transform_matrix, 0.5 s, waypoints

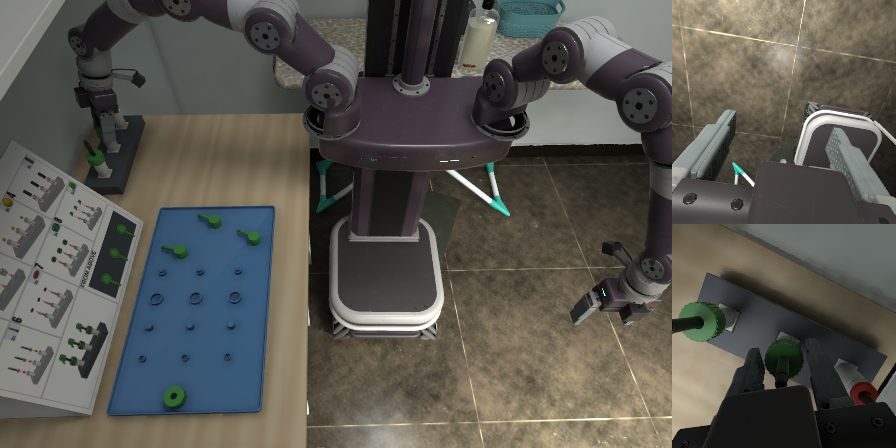R 28 -746 892, 17 -22 -96, -79 -61 0, 45. L 450 371 778, 0 0 -100, 0 -100 0, 94. Base. Camera 839 -182 1633, -59 0 -81, -1 100 1
right matrix: 0.591 -0.789 0.166 0.028 -0.759 -0.614 -0.216 -0.746 0.273 0.002 -0.962 0.892; gripper: 0.045
left matrix: 1.000 0.000 -0.002 0.450 0.000 -1.000 0.000 0.371 -0.002 0.000 -1.000 0.778; gripper: 0.094
base: 0.000 0.000 0.000

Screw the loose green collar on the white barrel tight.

right matrix: 0.741 -0.636 0.217 0.028 -0.612 -0.772 -0.173 -0.746 0.277 -0.005 -0.961 0.892; gripper: 0.028
left matrix: 1.000 0.000 -0.003 0.450 0.000 -1.000 0.002 0.371 -0.003 -0.002 -1.000 0.777
